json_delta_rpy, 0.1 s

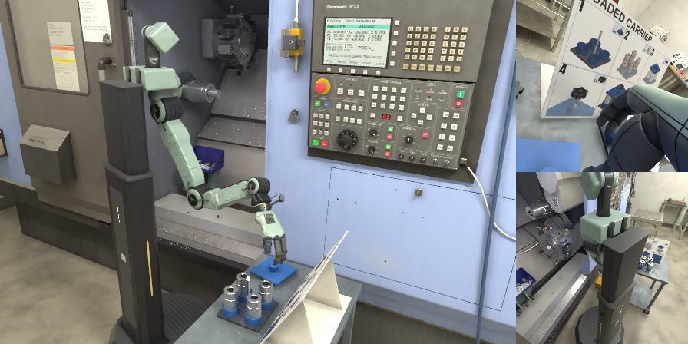R 140 -632 905, -4 -1 -100, -33 -94 2, 66, tips 19 13 149, 31 98 150, 8 98 150, -13 49 80. Base. Camera -758 -1524 1688, 63 70 -34, 74 -67 2

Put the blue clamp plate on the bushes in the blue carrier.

{"arm": {"position": {"x": 12.4, "y": 10.3, "z": -4.8}, "rotation": {"roll": 0.1, "pitch": -0.3, "yaw": -0.1}}}
